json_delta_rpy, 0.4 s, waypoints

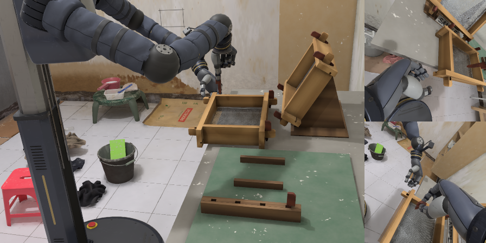R 508 68 968, -5 3 -100, 18 98 2, 0, tips 16 36 124, 16 55 125, 7 45 63, -10 43 56, -22 41 51. L 469 197 844, -24 -90 -37, -87 3 50, 24, tips 15 -27 124, 21 -67 125, 4 -66 125, -13 -67 122, -28 -69 109. Camera 472 -1287 1413, -7 91 -41, 100 4 -8

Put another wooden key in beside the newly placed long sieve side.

{"right": {"position": {"x": -36.9, "y": 59.5, "z": -16.5}, "rotation": {"roll": 0.1, "pitch": -0.1, "yaw": -0.1}, "thumb": {"thumb_x": 1.3, "thumb_y": 6.9, "thumb_z": -2.0}, "index": {"index_x": 1.0, "index_y": -6.7, "index_z": -2.3}, "ring": {"ring_x": -0.2, "ring_y": 0.2, "ring_z": 0.5}, "little": {"little_x": 0.3, "little_y": 0.0, "little_z": 0.1}}, "left": {"position": {"x": 0.1, "y": 0.1, "z": -0.1}, "thumb": {"thumb_x": 0.2, "thumb_y": 0.2, "thumb_z": 0.1}, "index": {"index_x": 0.0, "index_y": 0.1, "index_z": 0.0}, "middle": {"middle_x": 0.0, "middle_y": -0.2, "middle_z": 0.1}, "ring": {"ring_x": 0.0, "ring_y": -0.4, "ring_z": 0.0}, "little": {"little_x": -0.1, "little_y": -0.2, "little_z": 0.0}}}
